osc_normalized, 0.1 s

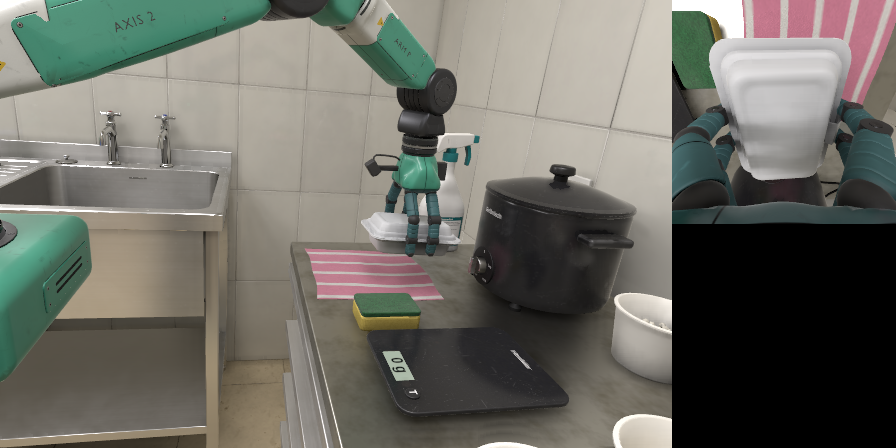R 353 -569 101, 3 -3 -100, 100 1 3, 103, tips 18 -61 147, 18 59 147, -18 61 147, -18 -60 147. Camera -363 -280 357, 93 -20 -31, -18 -98 8

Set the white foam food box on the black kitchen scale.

[-0.139, -0.003, 0.005, 0.011, 0.008, -0.006, -0.40, 0.000, 0.000, 0.000, 0.000, 0.000, 0.000, 0.000, 0.000, 0.000, 0.000, 0.000, 0.000]
